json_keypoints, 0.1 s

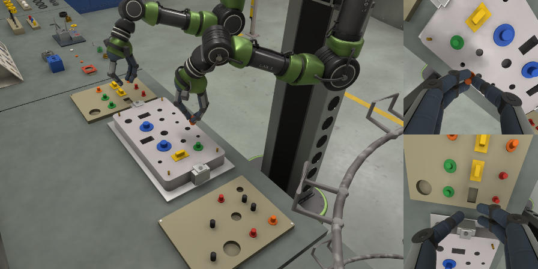R 513 -298 94, 0 1 -100, -96 -27 0, 20, tips 0 -19 145, 12 18 146, -12 18 146. L 442 27 108, 0 1 -100, 65 -76 -1, 1, tips 0 9 145, 12 -8 147, -12 -8 147. Base. Camera 849 680 668, -43 -64 -64, -83 56 0
{"right": {"points": [513.2, -299.0, 214.0, 532.0, -292.6, 94.0, 493.5, -303.3, 94.1], "thumb": [0.0, -19.2, 145.4], "index": [11.5, 17.9, 146.3], "middle": [-11.5, 17.7, 146.3]}, "left": {"points": [442.7, 26.5, 228.4, 448.9, 19.7, 108.3, 435.5, 35.3, 108.5], "thumb": [0.0, 9.3, 145.0], "index": [11.5, -8.2, 146.7], "middle": [-11.5, -8.4, 146.8]}, "base": [0.0, 0.0, 0.000]}

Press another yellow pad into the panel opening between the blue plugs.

{"right": {"points": [512.1, -354.9, 207.2, 531.8, -353.4, 87.1, 491.8, -357.0, 87.2], "thumb": [0.0, -19.4, 145.4], "index": [11.5, 18.0, 146.2], "middle": [-11.5, 18.0, 146.4]}, "left": {"points": [442.7, 1.9, 228.8, 448.9, -5.5, 108.8, 435.6, 10.0, 108.9], "thumb": [0.0, 6.5, 144.3], "index": [11.5, -5.9, 145.8], "middle": [-11.5, -6.7, 146.1]}}
